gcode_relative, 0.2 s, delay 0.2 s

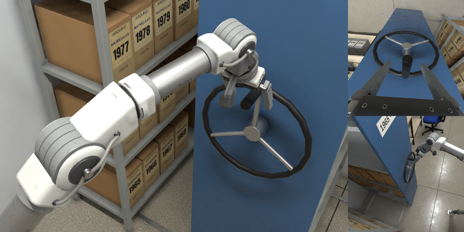R 650 322 707, 36 35 -86, -70 71 0, 80. Camera 336 -364 1280, 14 75 -65, 98 -20 -1

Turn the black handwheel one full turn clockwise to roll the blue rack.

G91 G1 X-18.2 Y-19.8 Z17.5
